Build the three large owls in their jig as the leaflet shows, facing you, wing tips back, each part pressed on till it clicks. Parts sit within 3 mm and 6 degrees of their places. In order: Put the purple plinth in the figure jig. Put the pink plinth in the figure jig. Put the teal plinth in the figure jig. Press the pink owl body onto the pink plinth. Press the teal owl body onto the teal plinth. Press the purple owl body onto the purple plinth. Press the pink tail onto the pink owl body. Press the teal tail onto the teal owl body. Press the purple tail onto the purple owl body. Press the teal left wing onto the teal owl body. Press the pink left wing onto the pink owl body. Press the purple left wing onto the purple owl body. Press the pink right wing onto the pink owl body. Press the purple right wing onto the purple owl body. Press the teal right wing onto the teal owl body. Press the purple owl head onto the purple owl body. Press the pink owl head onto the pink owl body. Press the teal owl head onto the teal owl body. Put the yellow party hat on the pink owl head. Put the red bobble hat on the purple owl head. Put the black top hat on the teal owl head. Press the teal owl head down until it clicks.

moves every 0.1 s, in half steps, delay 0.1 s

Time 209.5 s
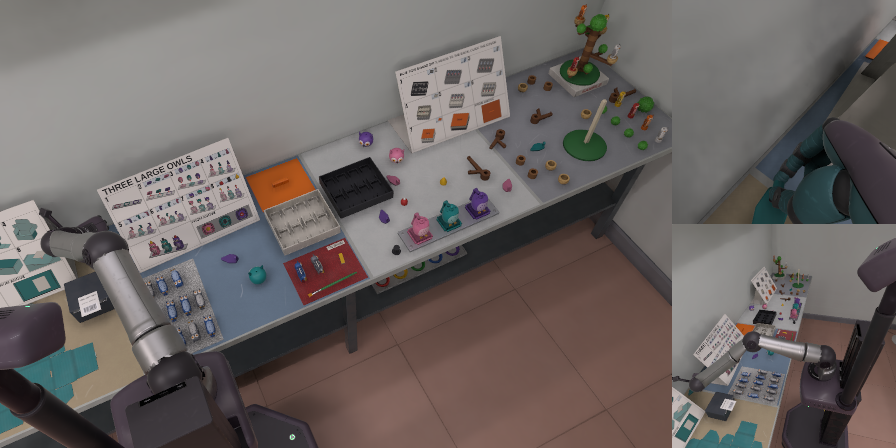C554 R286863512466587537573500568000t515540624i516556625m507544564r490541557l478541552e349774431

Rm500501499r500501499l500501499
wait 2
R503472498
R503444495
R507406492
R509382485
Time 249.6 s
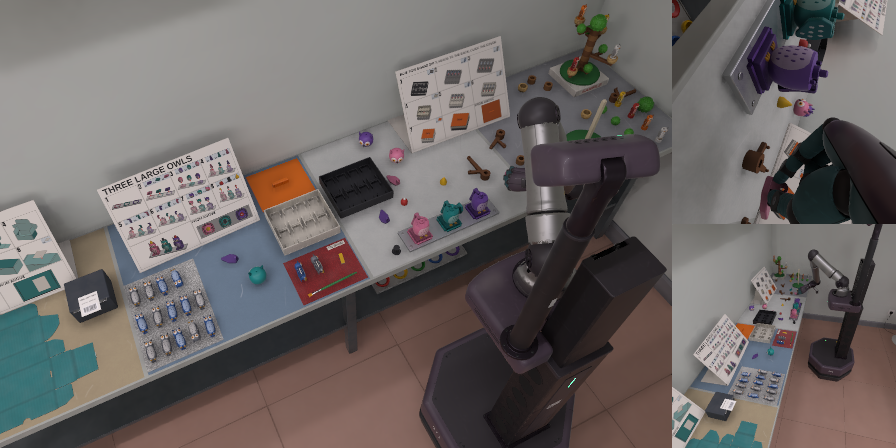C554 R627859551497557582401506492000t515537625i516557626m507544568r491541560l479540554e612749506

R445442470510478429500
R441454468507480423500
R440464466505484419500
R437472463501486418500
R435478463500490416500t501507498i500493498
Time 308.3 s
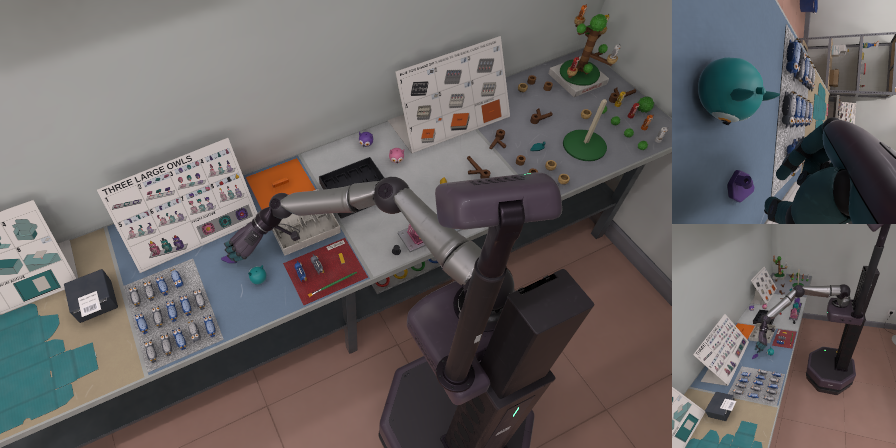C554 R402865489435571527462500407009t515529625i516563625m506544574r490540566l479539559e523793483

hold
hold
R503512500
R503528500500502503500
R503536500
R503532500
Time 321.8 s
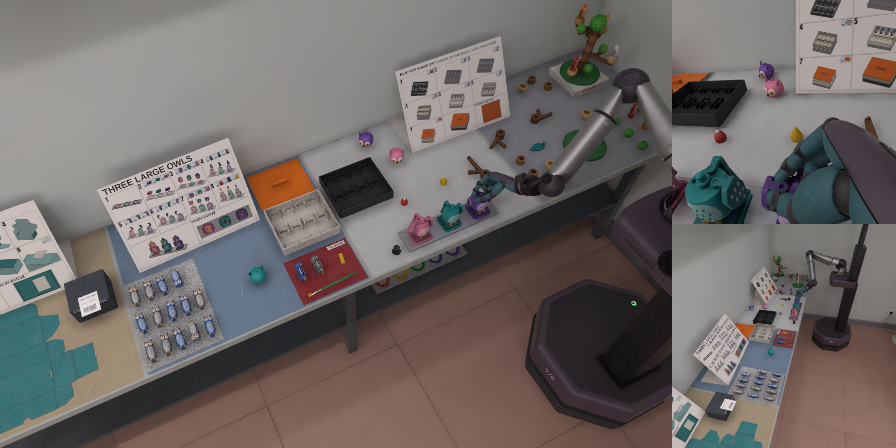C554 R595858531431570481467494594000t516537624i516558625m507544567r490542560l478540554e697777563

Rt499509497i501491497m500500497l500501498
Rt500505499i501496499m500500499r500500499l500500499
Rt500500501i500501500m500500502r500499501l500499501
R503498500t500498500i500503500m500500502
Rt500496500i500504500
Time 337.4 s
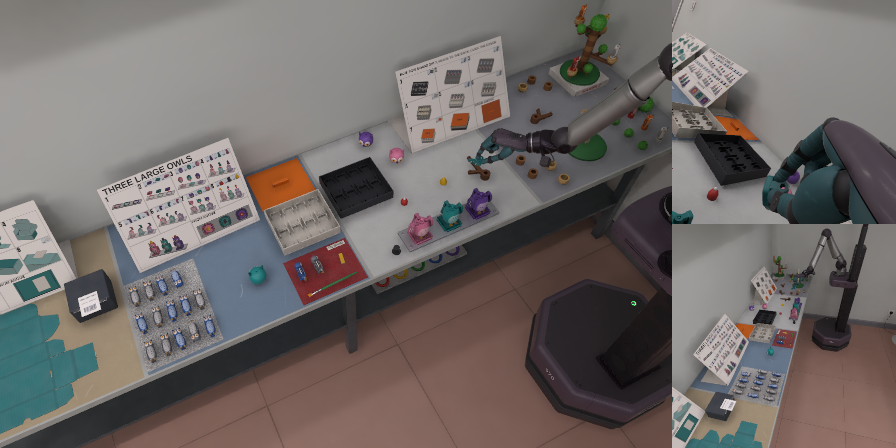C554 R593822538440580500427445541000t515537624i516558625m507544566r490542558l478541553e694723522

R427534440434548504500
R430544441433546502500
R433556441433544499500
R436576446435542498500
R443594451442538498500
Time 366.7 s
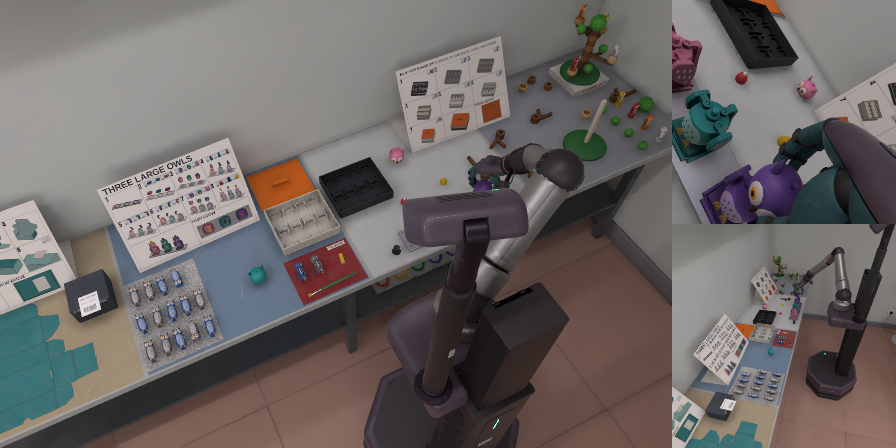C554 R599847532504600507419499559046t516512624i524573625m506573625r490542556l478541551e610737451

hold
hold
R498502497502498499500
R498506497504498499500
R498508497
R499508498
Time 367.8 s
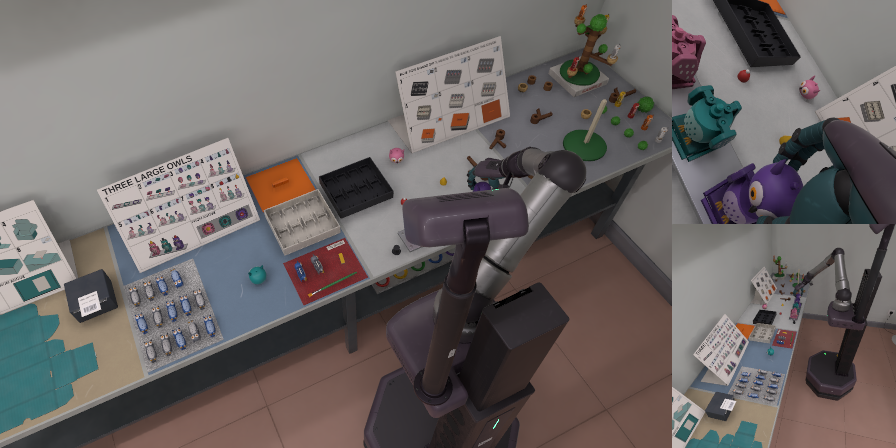C554 R598850532504600508419498558046t516512624i524573625m506573625r490542556l478541551e611739451

R499520498
R499522498
R500520497
R500518497
hold
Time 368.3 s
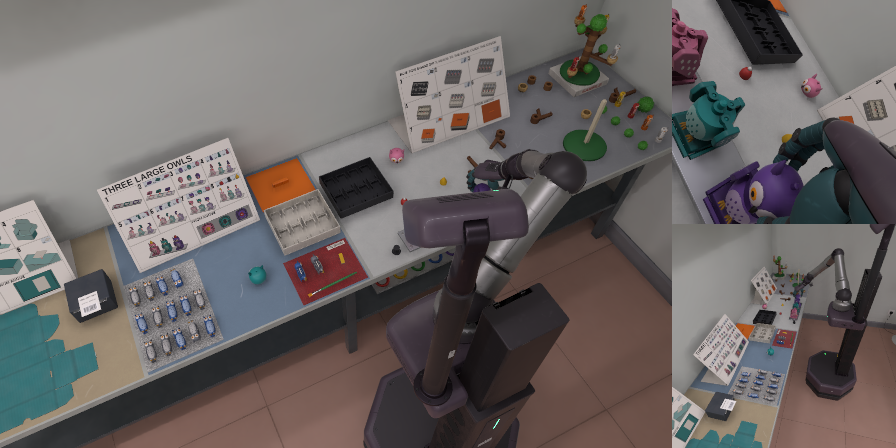C554 R598852532504600509419498558046t516512624i524573625m506573625r490542556l478541551e612740452

hold
R500506497
R500500497
R500498497500498500500
R500500497500496500500
R500500497500494500500
R499500496500492500500t501531493i497485496m500485495r500501500
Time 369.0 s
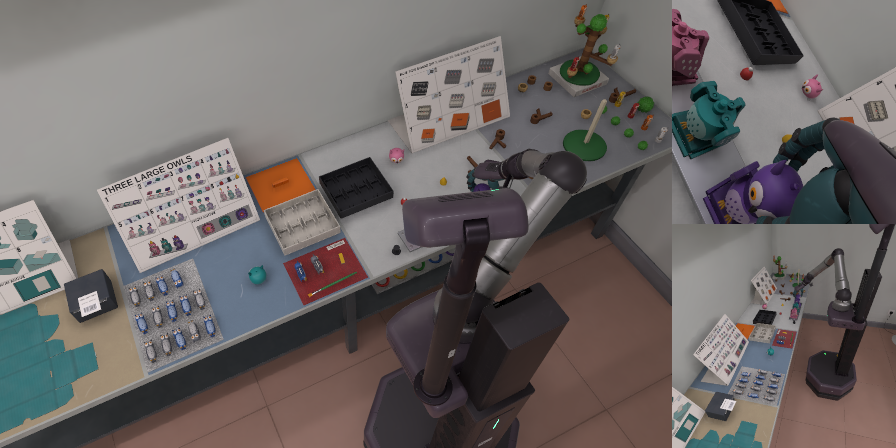C554 R598852532504600509418498557046t516512624i524573625m506573625r490542556l478541551e612740452

hold
hold
R499500498
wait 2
Rt500516498i499492499m500493498
Rt500501500i500500501m500499500
Rt500498500i500502500m500502500
Rt500496500i500504500m500504500
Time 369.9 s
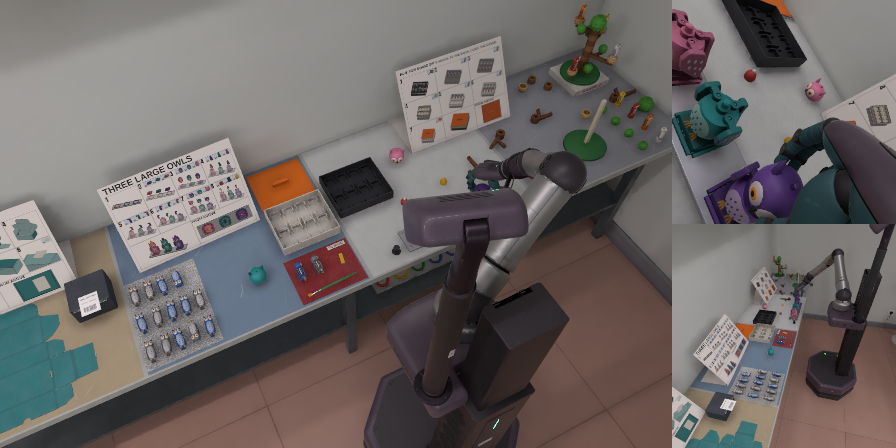C554 R598852532504600509416498555050t516510624i523574626m506574625r490543556l478541551e612740452

Rt500492500i500512500m500513500r500499502l500499501
Rt499488500i500517500m500518500r500498504l500499504
Rt499494500i500513500m500513500r500499503l500499503
Rr500499506l501499505
Rt500502500l501499504
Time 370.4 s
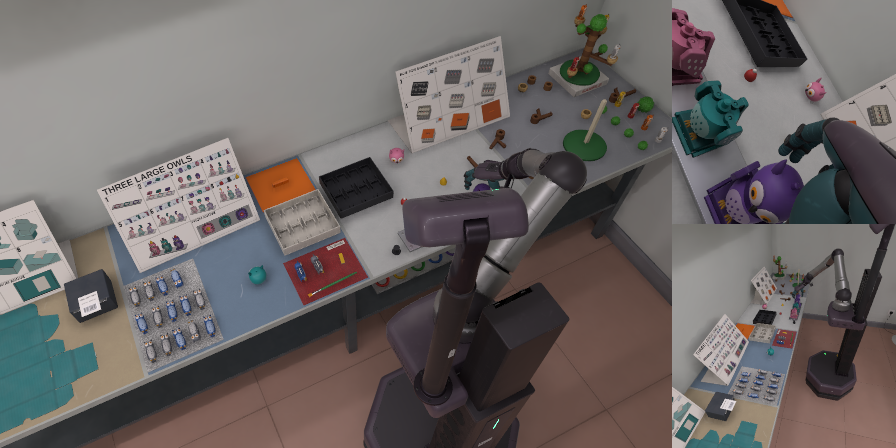C554 R598852532504600509416498555077t515500624i523591626m507591625r490541560l478540554e612741452

Rr500499505l501499504
R500486497t500501500r500500502l500500502
R500464497r500500502l500500502
R487446510500502500500l500500501e466468496
R462440533498508501500e452468510
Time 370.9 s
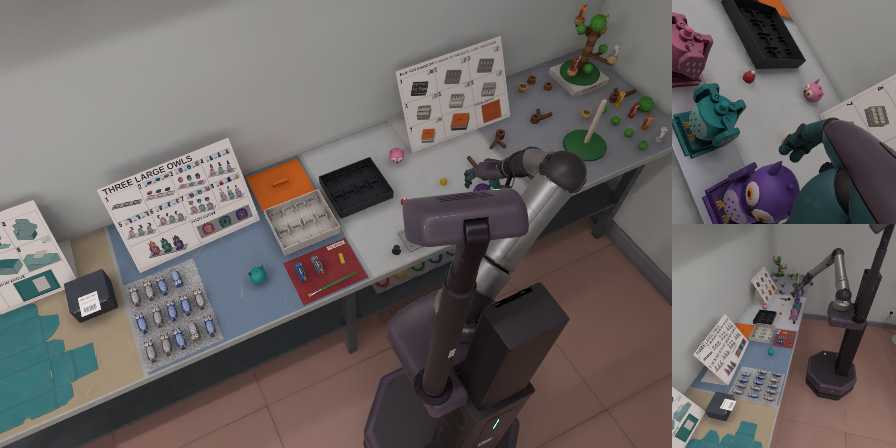C554 R598848532504600509416498555075t515501624i523592626m507592625r490540566l479539560e611738451

R435450562497512500500e441480532
R412466585496518501500i501500500e437494550
R399478598496520501500e432506562
R393488603497522502500e427516568
R390492606497522502500
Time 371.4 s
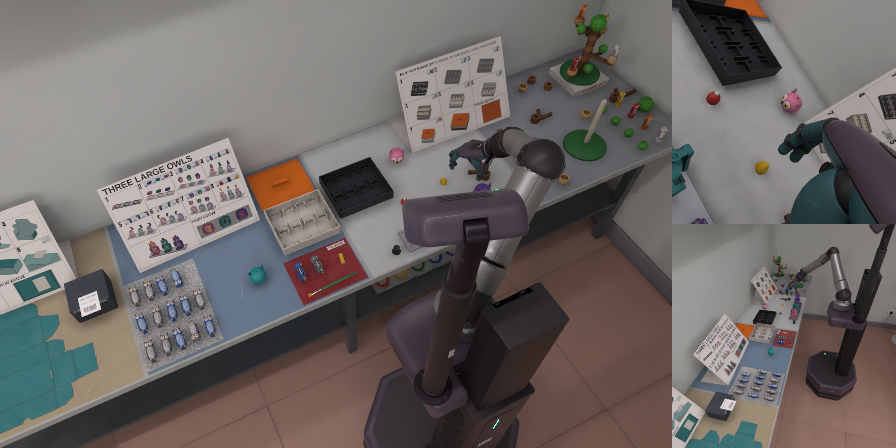C554 R582842549504600505423499564075t515501624i524592626m507592625r490540566l479539560e598737461

R390496606497524502500
R390498606497524502500
R390500606498524504500
R390508606500522503500
R391516604500522503500
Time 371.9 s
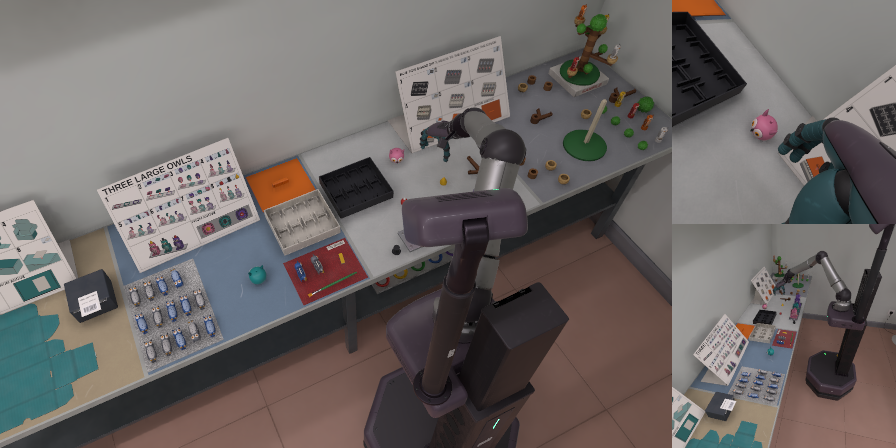C554 R560842570502600502435500576075t515501624i524592626m507592625r490540566l479539560e580744475

R394530602498522501500
R398546599497522502500
R409564588498518501500
R426582571500516503500
R450586550
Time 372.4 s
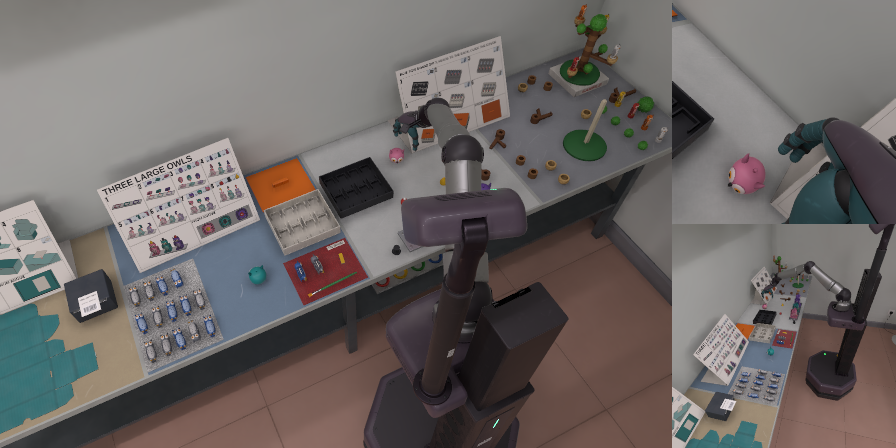C554 R539851590500600499446501584075t515501624i524592626m507592625r490540566l479539560e562764488

R471582528501508502500
R487562513
R495538504
hold
hold
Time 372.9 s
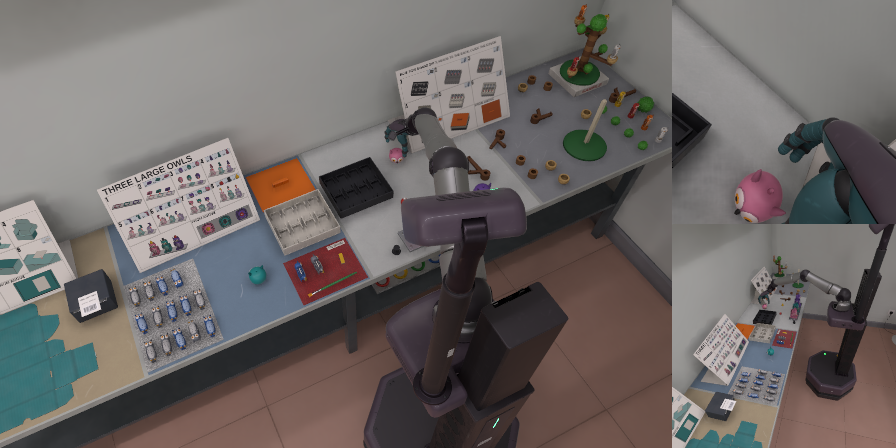C554 R536863594500600500449500586075t515501624i524592626m507592625r490540566l479539560e559775491

hold
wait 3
R503498498
hold
hold
hold
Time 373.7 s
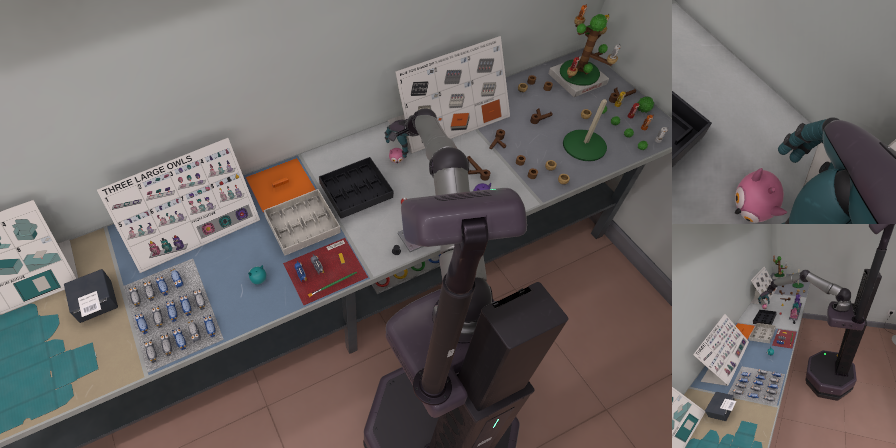C554 R536864594500600500449500586075t515501624i524592626m507592625r490540566l479539560e559776491

hold
R499514498
R497528500
R497534500
R499530498
R500524497502500499500
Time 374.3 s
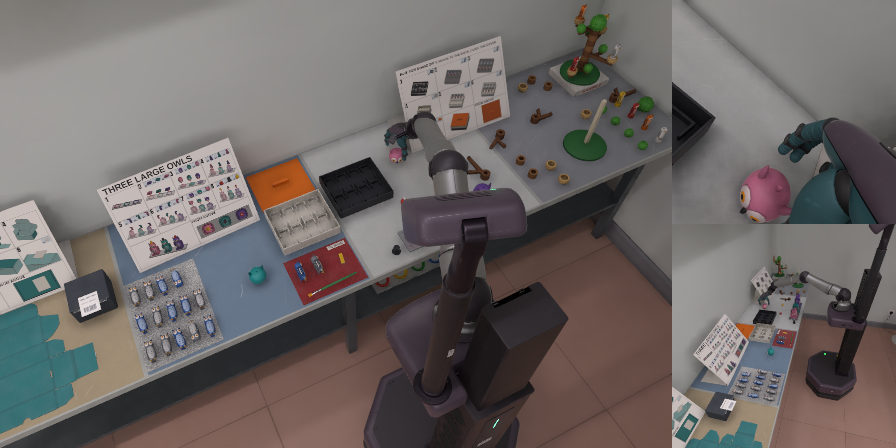C554 R536868594500600500449500586075t515501624i524592626m507592625r490540566l479539560e559779492

R500524497
R500522497
R499520498
R500514497
hold
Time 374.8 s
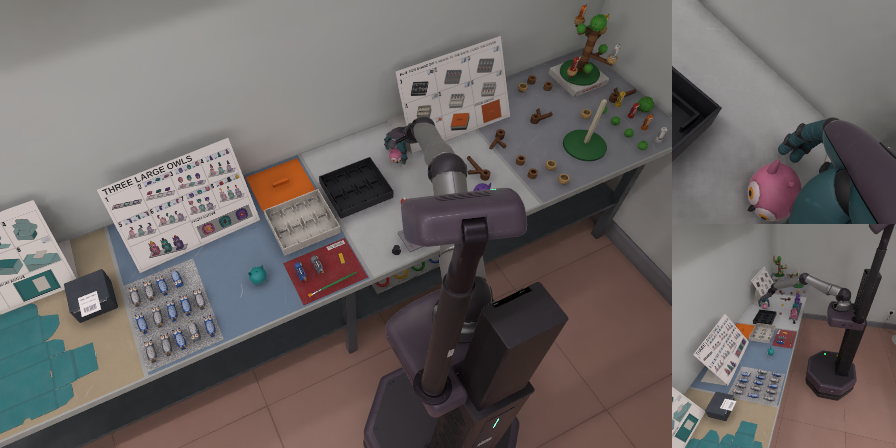C554 R536873594500600500449500586075t515501624i524592626m507592625r490540566l479539560e559783492

hold
hold
Rt500505500i500496500m500495500
hold
Rt500505500i500496500m500495500
Rt500505500i500496500m500495500
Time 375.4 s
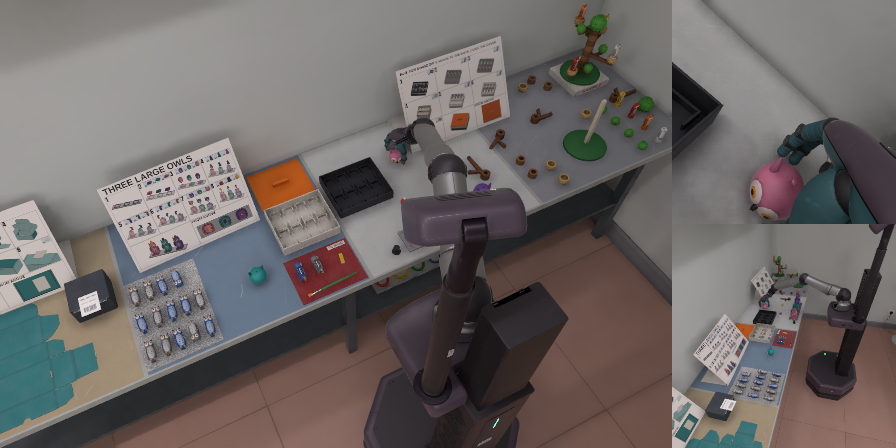C554 R536873594500600500449500586067t515505624i524588626m507587625r490540566l479539560e559783492

Rt500505500i500496500m500495500
Rt500504500i500496500m500495500
Rt500504500i500496500m500495500
Rt500504500i500496500m500495500
Rt500504500i500495500m500495500
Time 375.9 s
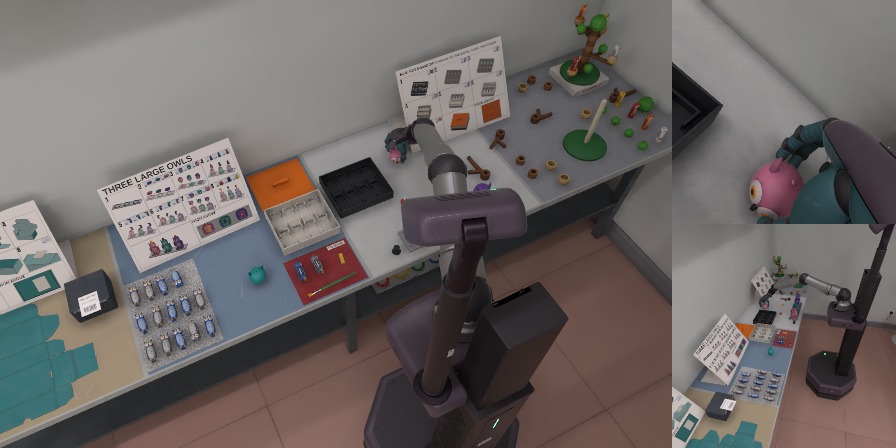C554 R536873594500600500449500586054t515512624i524582626m506580625r490540566l479539560e559783492

Rt500504500i500495500m500495500
Rt500499500i500495500m500501500
R500494497i500494500m500501500
R500490497t500505499i499497499m500497499
R500482497t501518498i499494499m500491498r500500498l500500498
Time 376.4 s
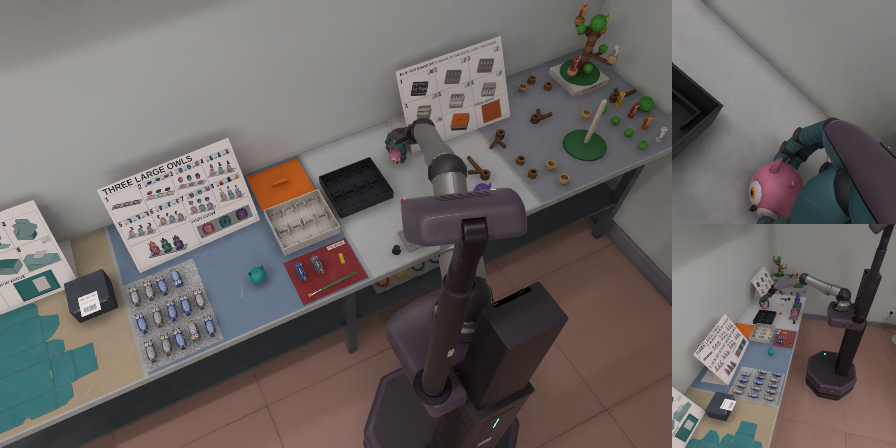C554 R536873594500600500449500586051t515511624i524576626m507578625r490540566l479539560e559783492

R500472497t502529495i499489498m499487497r500500497l501500497
R500460497t502530493i499486497m499486496
R500450497t502530493i498484497m499485496r500500497l501501497
R500448497m500484496r500500497
R500456497l500500498
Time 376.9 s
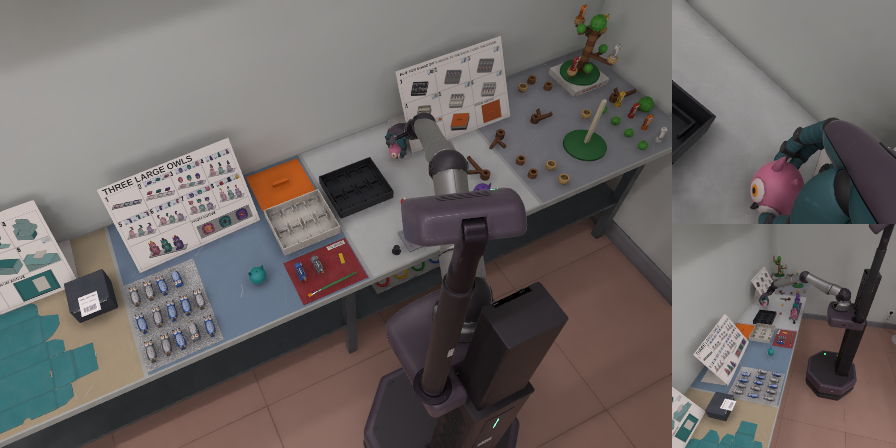C554 R536865594500600500449500586046t515515624i524576625m506576625r490540562l479540555e559777491

R499470498r500500497l500500498
hold
Rr500501497l500501498
hold
hold
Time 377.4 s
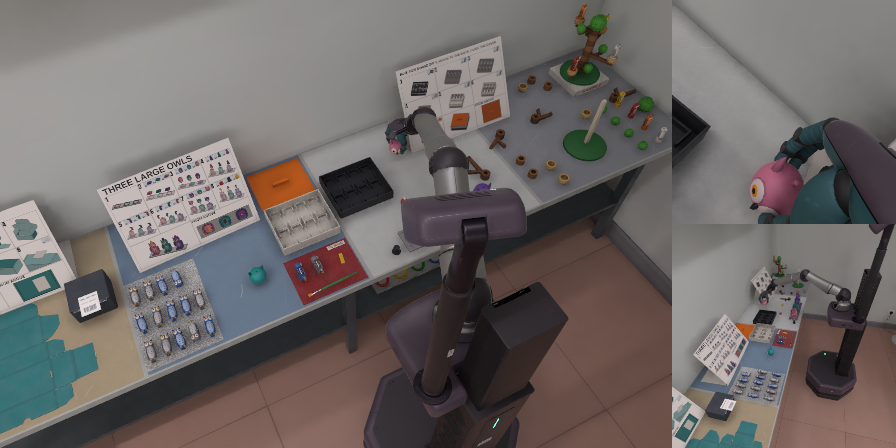C554 R535862594500600500449500586046t516515624i524576625m506576625r490541558l479541553e559775491

R502472493500498500500r499501498l500501498
R505446483
R508418458500494500500
R511410424502490499500
R515416391502484499500e534356437
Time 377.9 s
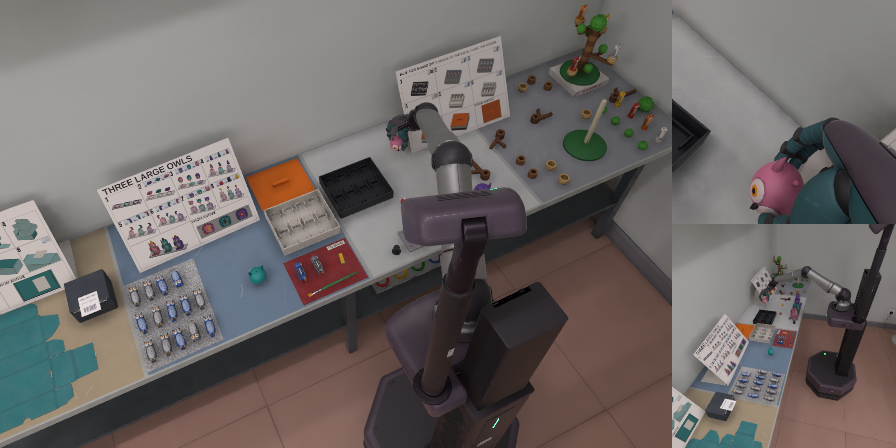C554 R536854591500600500447500585046t516515624i524576625m506576625r490542556l478542551e560768489

R521430366502480496500
R523450349500478497500
R524468340500476497500
R523482336502476499500
R523490336502476499500
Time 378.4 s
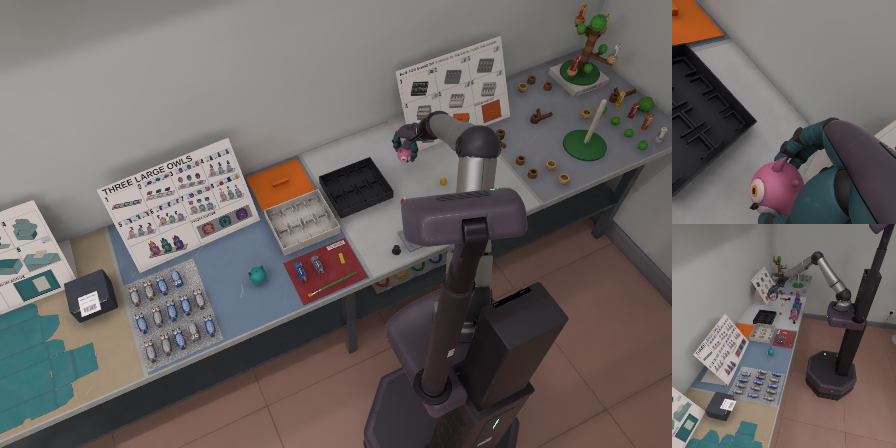C554 R541842560502600503435499576046t516515624i524576625m506576625r490542556l478542551e573737471

R523496336502476499500
R525500335503476498500
R525504335503476498500
R524506338502476499500
R523510349502476499500
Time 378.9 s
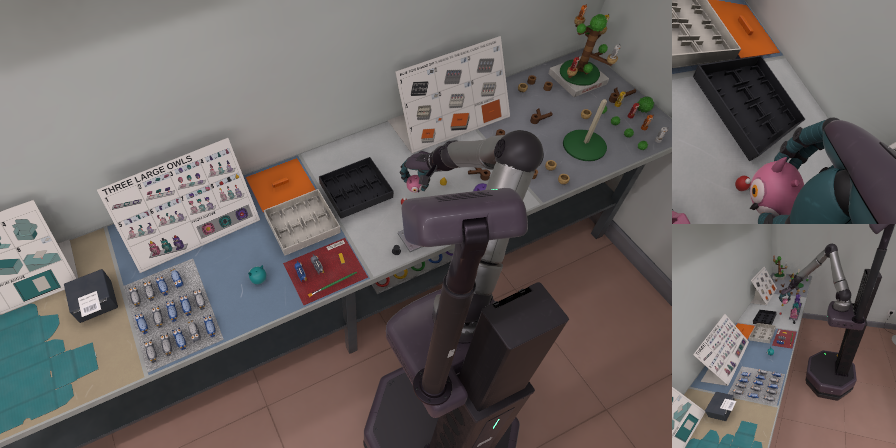C554 R546842527503600506423499564046t516515624i524576625m506576625r490542556l478542551e590726453

R521516366502480499500t501530493i499485497r500501500
R514524402500486500500
R509530437500490500500
R504524469
hold
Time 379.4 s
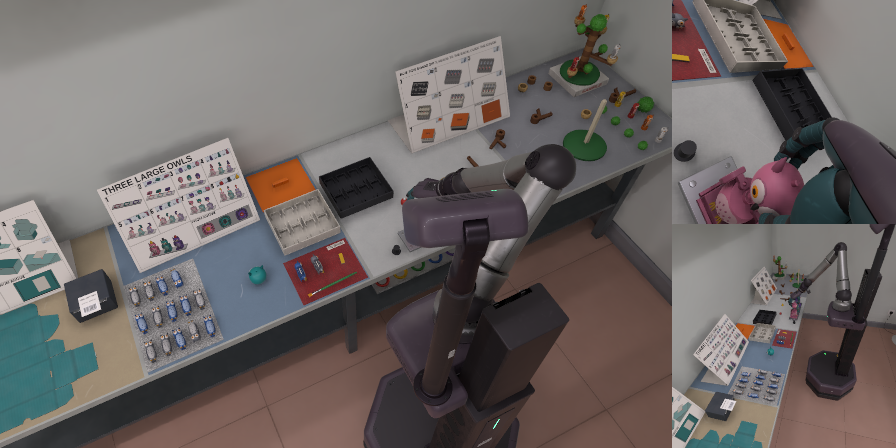C554 R549846509503600507417499556046t515515624i524576625m506576625r490543556l478542551e601726445

hold
hold
hold
R500502500500502500500
R500506500502504499500
R500510500
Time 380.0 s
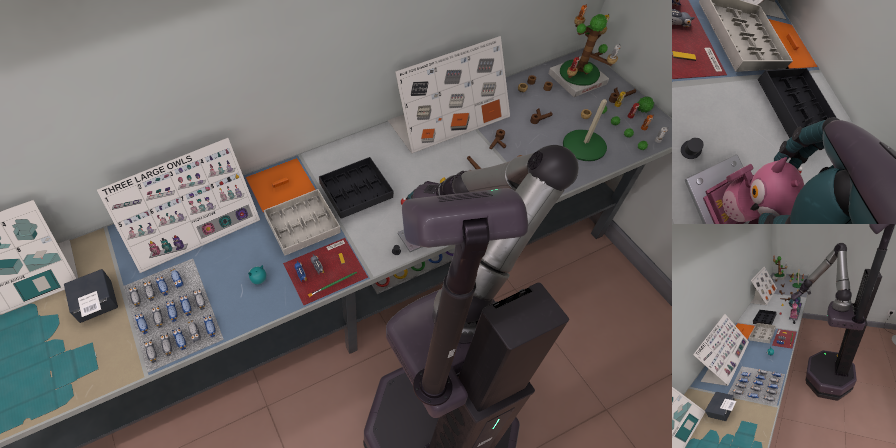C554 R549847508503600507417499556046t515515624i524576625m506576625r490543556l478542551e602728445

R499510498
R499510498
R499512498
R499514498
R500516497
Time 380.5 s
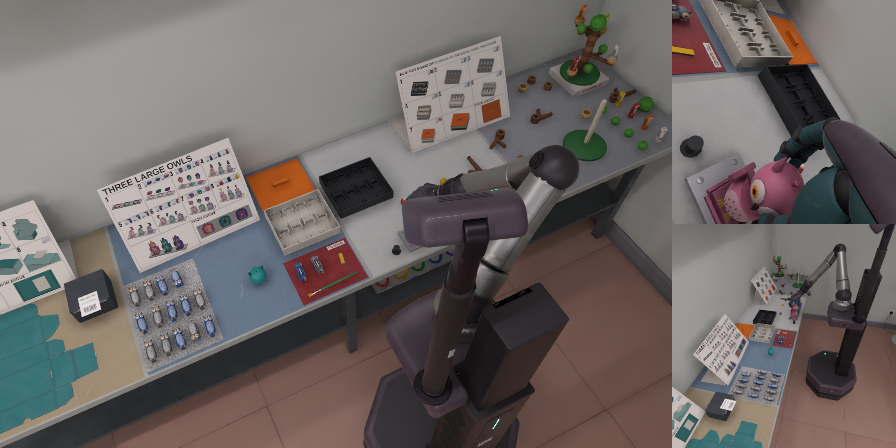C554 R549850508504600507418499557046t515515624i524576625m506576625r490543556l478542551e604730447

R500518497
R502520499
R502522499
R502520499
R502516499t504530493
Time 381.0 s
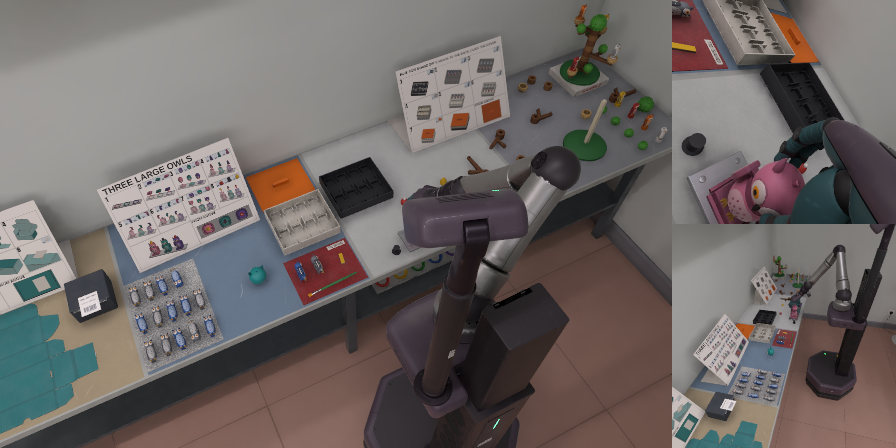C554 R549852508504600507418499557046t514515624i524576625m506576625r490543556l478542551e606732449

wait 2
R502506499t502523496i499489498m500489497
R502500499t501508499i500496499m500496499
Rt500499500i500501500m500501500
Rt500497500i500503500m500503500
Rt500496500i500505500m500505500
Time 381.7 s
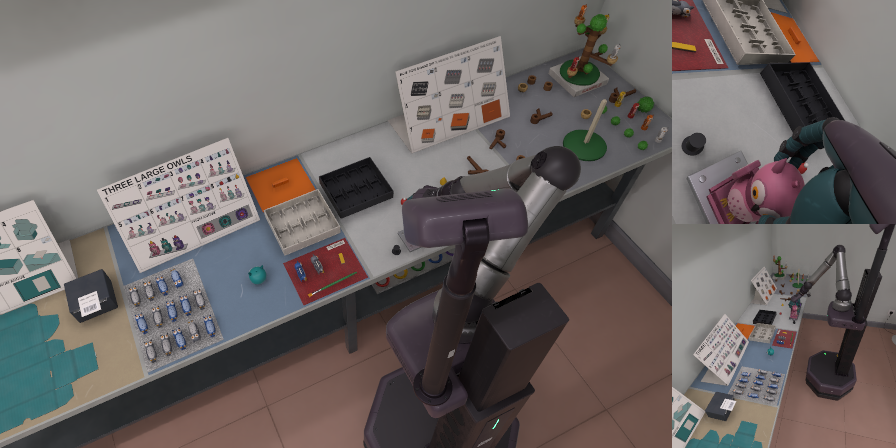C554 R549852508504600507418499557049t514513624i525577625m506577625r490543556l478542551e606732449

Rt500486500i499516500m500516500r500500503l500500503
Rt501489500i499514500m500513500r500499504l500499503
R500494497t501493500i499509500m500508500r500498507l501498506
R500472497r500499504l500499503
R493450495500498500500t500501500r500501503e461456470
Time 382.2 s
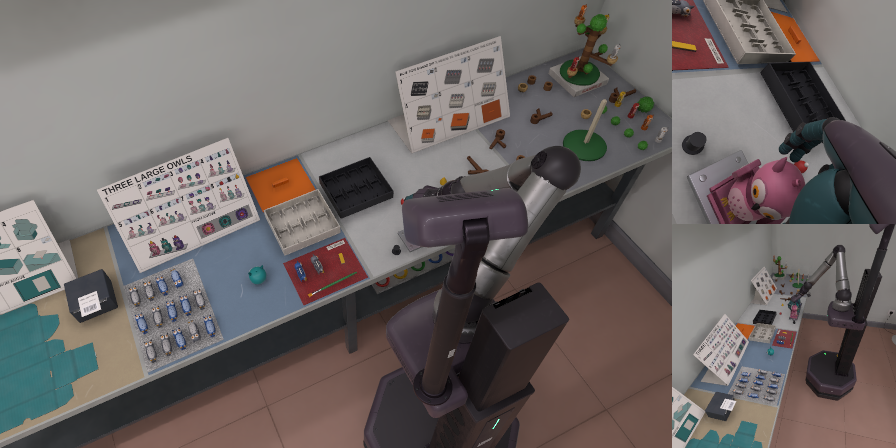C554 R549852508504600507418499557076t515501624i524592625m507592625r490541562l479540556e606732449

R462442487500490500500r500500502l500500502e440448473
R423448477500478500500r500500502
R384464467497466500500
R363478463497458500500r500499501l501500501
R352488459497456500500r500499501
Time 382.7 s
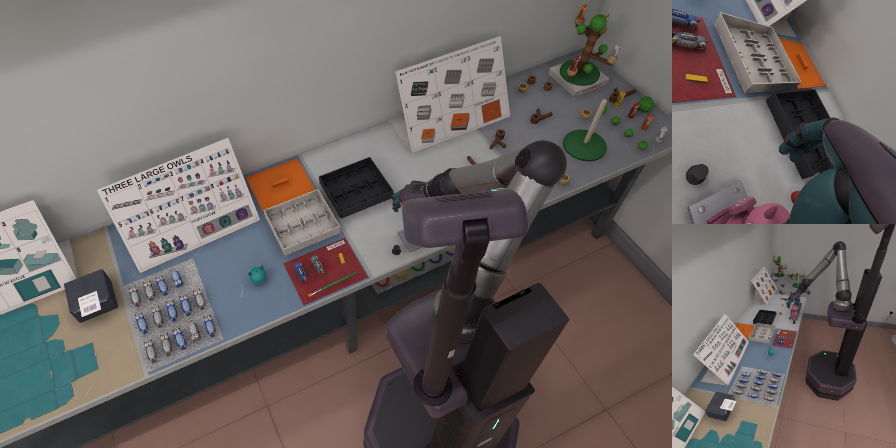C554 R537843505503600507411499546075t515502624i523592625m507592625r490541565l478540558e595724445

R348492457497454500500l500500501
R349494454497454500500r500500501
R349494454497454500500l500499501
R349496454497454500500
R348496457497454500500
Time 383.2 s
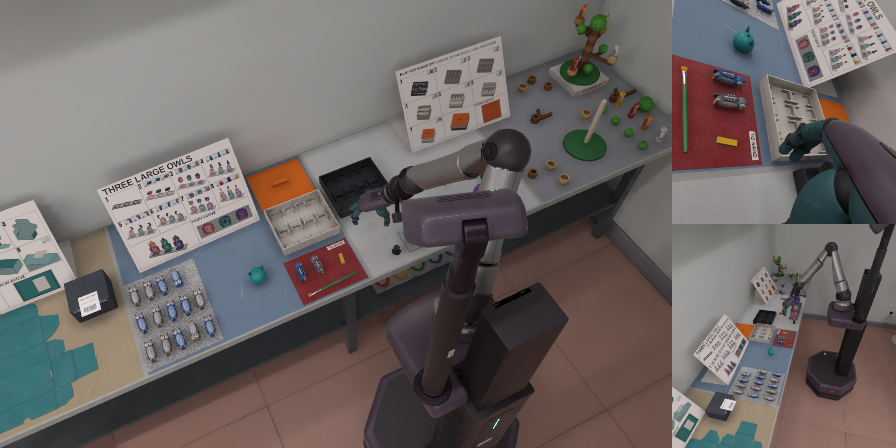C554 R506842496502600506401501516075t515502624i523592625m507592625r490540566l478539559e579723454

R348498457497454500500
R347500455497454500500e396526539
R348502457498454501500e393532536
R349504454497454502500
R350506456497456502500
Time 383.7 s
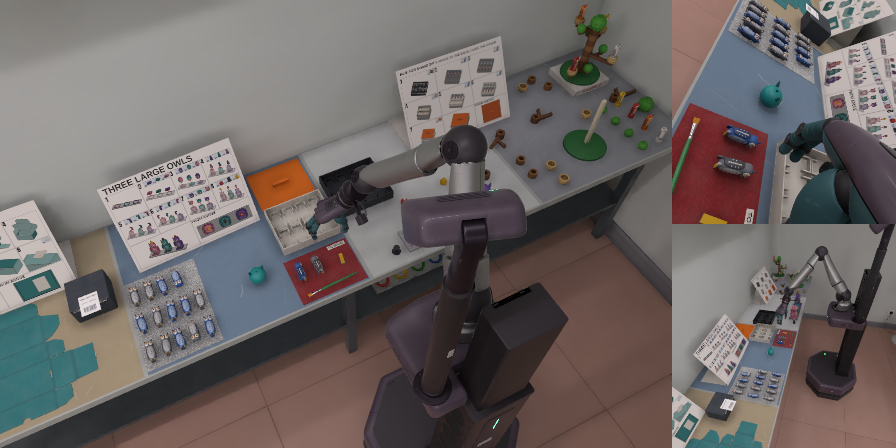C554 R475842488501600504401501483075t515502624i523592625m507592625r490540566l478539560e558727462

R350510456497456500500
R350516456497456500500
R351524457497454500500
R354536458498456501500
R361548460498458501500
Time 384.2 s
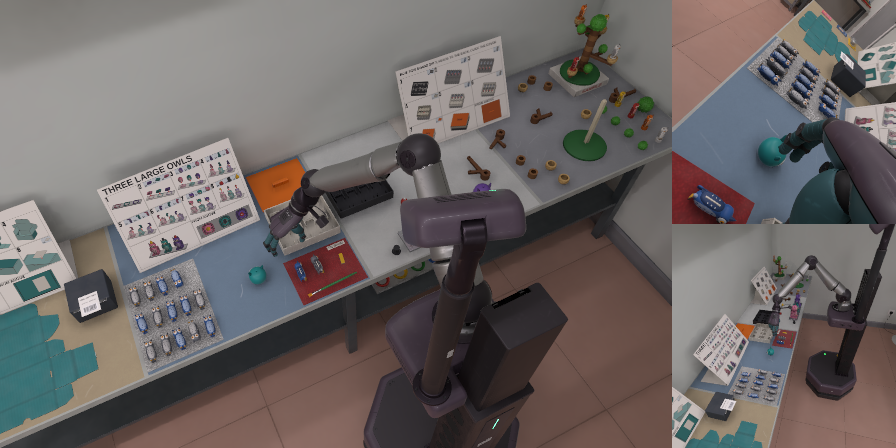C554 R444845479500600501412501453075t515502624i523592625m507592625r490540566l478539560e535739468

R376564463498462501500
R397576470498468501500
R430580479498478501500
R459572487
R482548494501494502500
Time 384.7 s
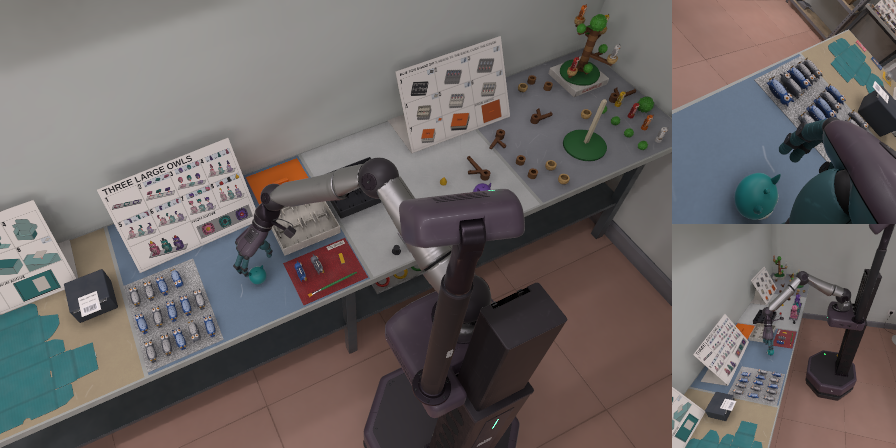C554 R421859473500600500425500434075t515502624i523592625m507592625r490540566l478539560e513760470

hold
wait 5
R503498500
hold
hold
R504514502
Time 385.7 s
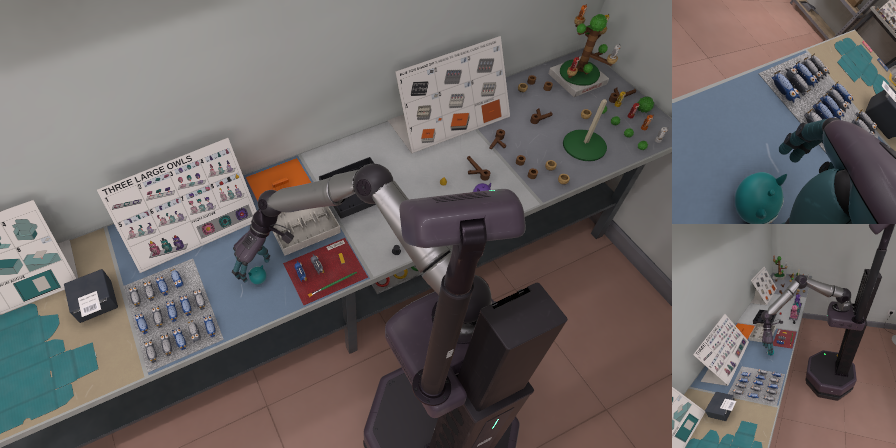C554 R420863472500600500426500432075t515502624i523592625m507592625r490540566l478539560e510766471

R505528503499500498500
R505534503
R502530503
R503526500
R502524499
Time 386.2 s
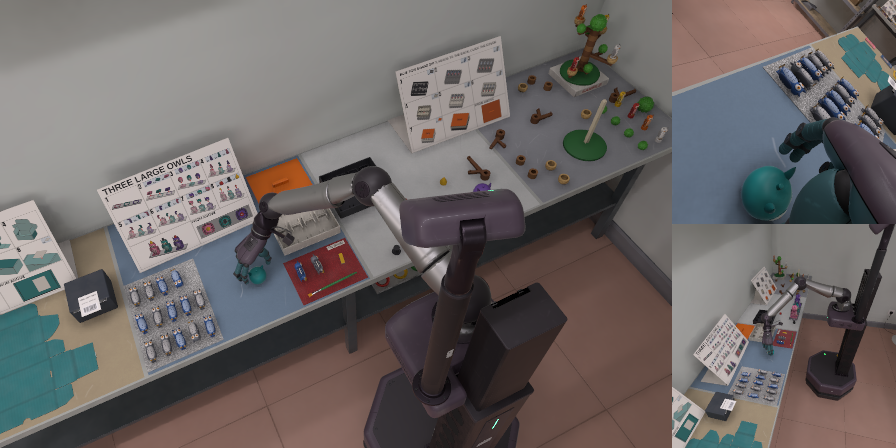C554 R420868473501600500426500432075t515502624i523592625m507592625r490540566l478539560e509770471

R502522499
R502520499
R502514499
hold
hold
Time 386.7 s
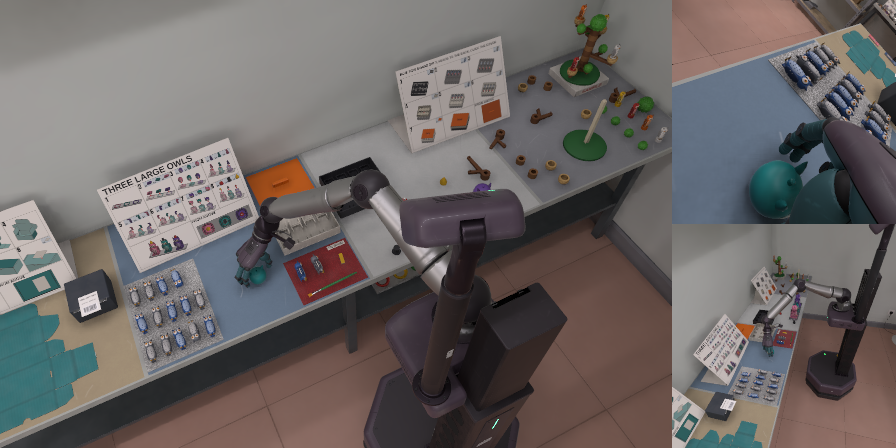C554 R420873473501600500426500432075t515502624i523592625m507592625r490540566l478539560e508773472

hold
hold
Rt500505500i500494500m500495500
hold
Rt500505500i500495500m500495500
Rt500505500i500495500m500495500
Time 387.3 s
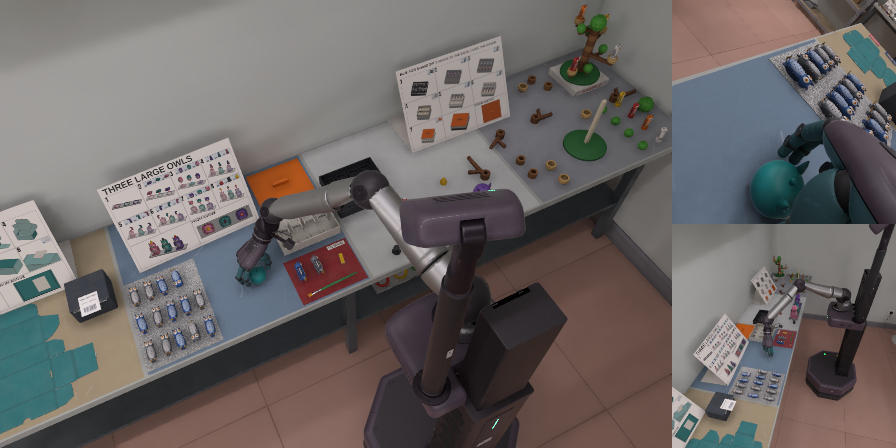C554 R420873473501600500426500432065t515506624i523587625m507587625r490540566l478539560e508773472

Ri500495500m500495500
Rt500504500i500495500m500495500
Rt500504500i500495500m500495500
Rt500504500i500495500m500495500
Rt500504500i500495500m500495500
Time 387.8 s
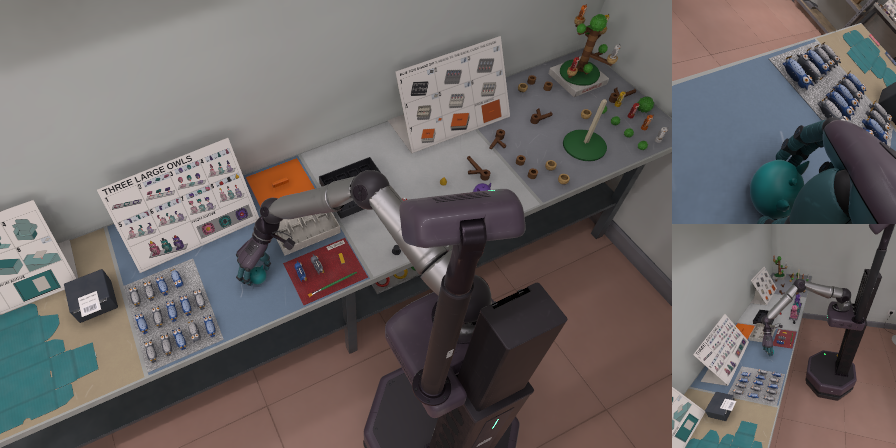C554 R420873473501600500426500432053t515512624i523580625m506580625r490540566l478539560e508773472

Rt500504500i500495500m500495500
Rt500499500i500495500m500501500
Rt501510499m500496499r500500499l500500499
Rt501522497i499492499m500491498r500500497l501500497
Rt502531493i499488497m499486496
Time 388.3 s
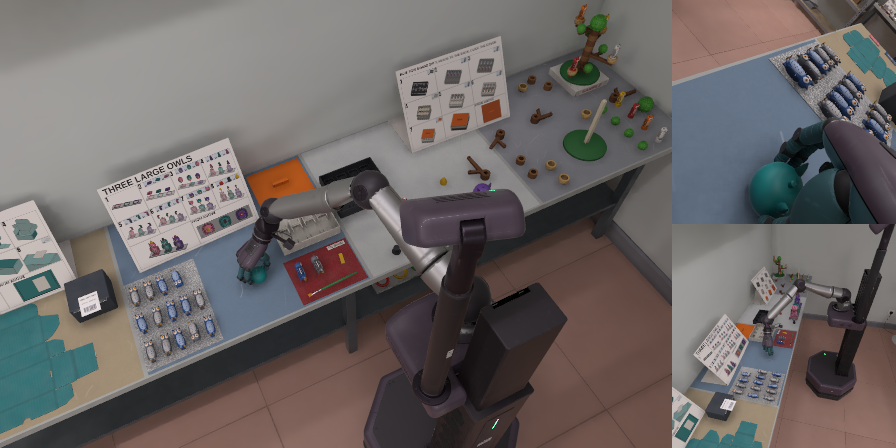C554 R420873473501600500426500432047t515514624i524576626m506577625r490540565l479539559e508773472

R503496500i499487497r500500497l501501497
R503494500t503530493i499484497m499485496r500500497l501501497
R503486500
R503478498r500500497l500500498
R503464498m500485496r500500497l500500498
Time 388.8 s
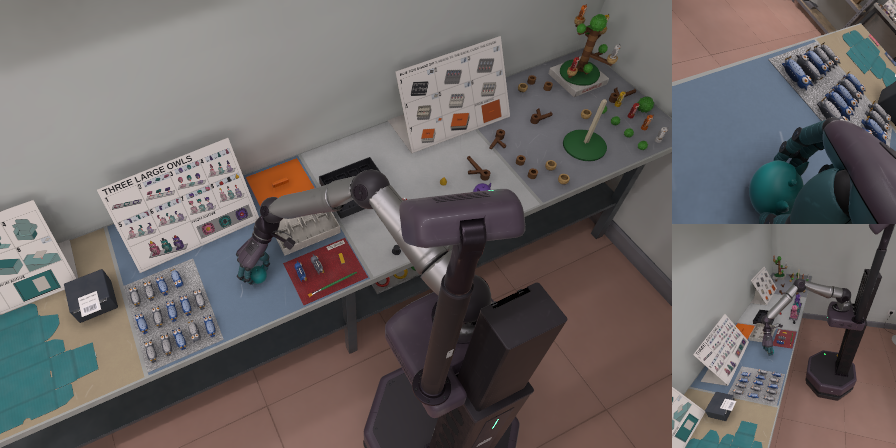C554 R420873473501600500426500432045t515515624i524576626m506576625r490540561l479540555e508773472

R502454499
R502448499r500501497l500501498
R502452499
R503462500
R503476500
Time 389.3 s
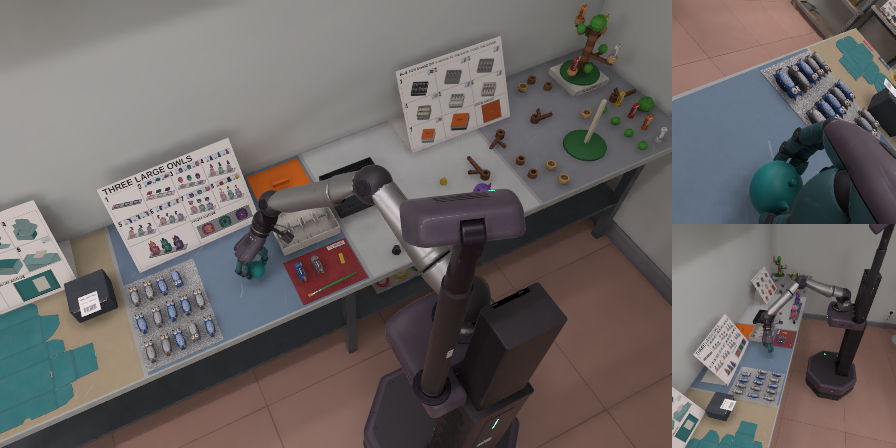C554 R420863473501600500426500432045t515515624i524575626m506576625r490541557l479541552e510766471

Rr499501499l500501499
hold
hold
R507472499498504501500e505478493
R514444502498508501500
R532412508500518500500
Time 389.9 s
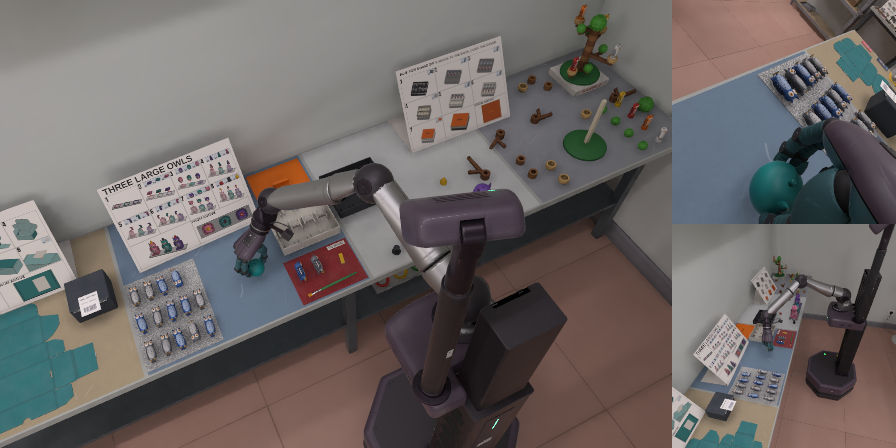C554 R420862473501600500426500433045t515515624i524575626m506576625r490542556l478542551e510765471

R554398513500530500500
R579398522500544500500
R599408528500556500500
R615424532500566500500
R621440534497570500500
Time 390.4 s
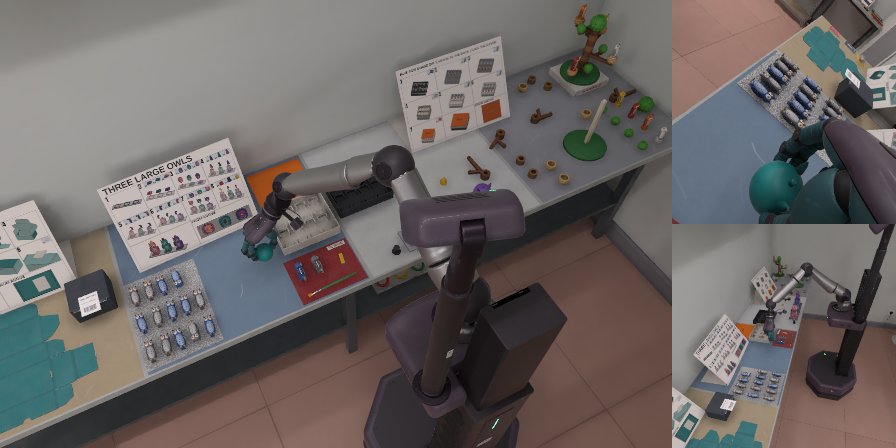C554 R431843476500600500413500451045t515515624i524575626m506576625r490542556l478542551e524745467

R624454534497572500500
R625462536497572500500
R625470536500572500500
R628476536500574500500
R628480536500574500500
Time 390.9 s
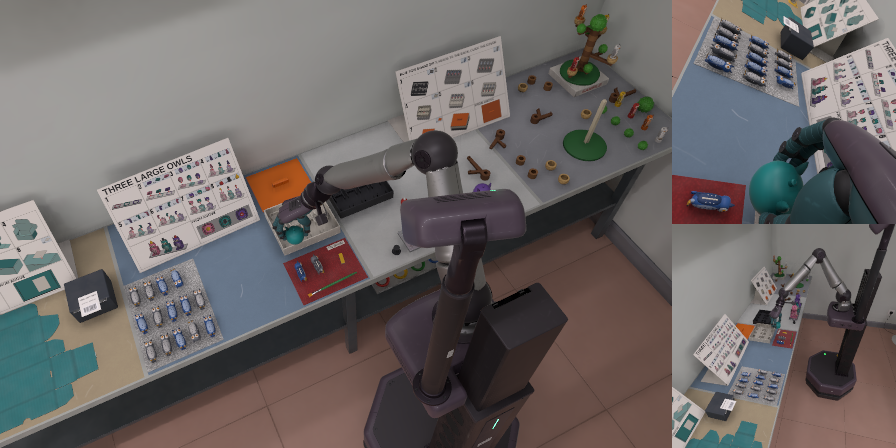C554 R458833484499600498400499504045t515515624i524575626m506576625r490542556l478542551e547723454

R628484536499574498500
R628488536499574498500i497484496r500501500
R628490536500574500500
R628494536500574500500
R628494536500574500500
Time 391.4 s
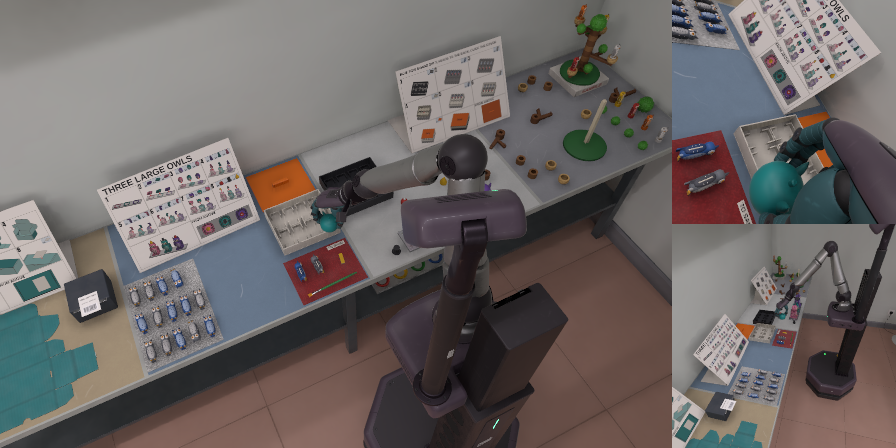C554 R481830491498600498413499549045t515515624i523575625m506576625r490542556l478542551e554715443

R628498536500574500500
R628498536500574500500
R628500536500574500500
R628500536500574500500
R624502534500572500500
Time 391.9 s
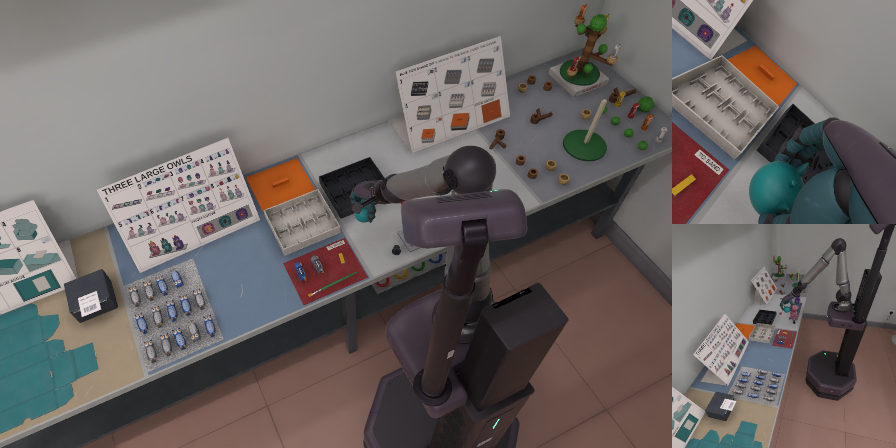C554 R509830500497600499454499589045t515515624i523575625m506576625r490543556l478542551e552710428

R623504535502572499500
R623508535502572499500
R624508537502572499500
R627508537502572499500
R627510537502574499500
